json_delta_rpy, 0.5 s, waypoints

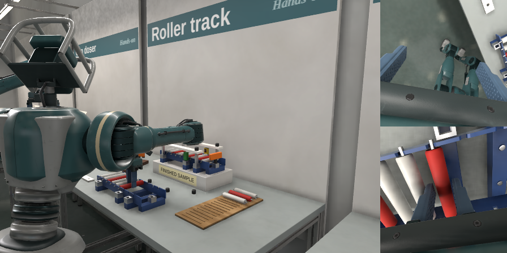R 384 -76 60, 0 0 -100, -50 -87 0, 28. L 362 361 338, 0 -1 -100, 29 -96 1, 110. Base. Camera -658 -664 468, 95 29 -13, 29 -96 1

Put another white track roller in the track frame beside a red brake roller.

{"right": {"position": {"x": 1.0, "y": -4.5, "z": 57.0}, "rotation": {"roll": 0.0, "pitch": -0.1, "yaw": 0.4}}, "left": {"position": {"x": -0.4, "y": -0.3, "z": -0.6}}, "base": {"forward": -0.1, "left": 0.1, "turn_left": 0.0}}
